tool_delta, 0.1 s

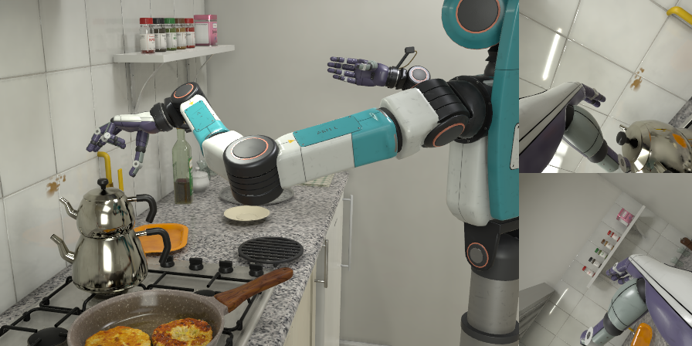R 247 119 1674, -82 -17 -54, -54 -7 84, 93, tips 15 -10 122, 21 103 119, 4 105 123, -13 105 119, -28 101 98. L -333 294 1244, -50 83 -24, 84 40 -35, 93, tips 15 10 122, 24 -103 119, 6 -105 123, -9 -31 78, -18 -32 71. Camera 616, 0 26 97, 100 1 0

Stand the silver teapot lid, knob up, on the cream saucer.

R500500500 L485502516498495503500t500500500m500500500r500500499l500500501
